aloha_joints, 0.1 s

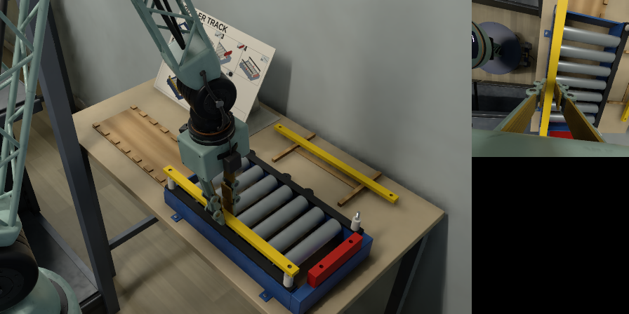R joints 11 16 143 4 16 -104, 490 -84 139, 10 0 -99, 99 0 10, 21. Torso joints 55. Camera -42 -694 990, 52 55 -65, 73 -68 0
[0.194, 0.273, 2.492, 0.061, 0.275, -1.821, 0.12, 0.055]

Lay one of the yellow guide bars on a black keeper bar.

[0.195, 0.292, 2.503, 0.070, 0.245, -1.830, 0.07, 0.055]
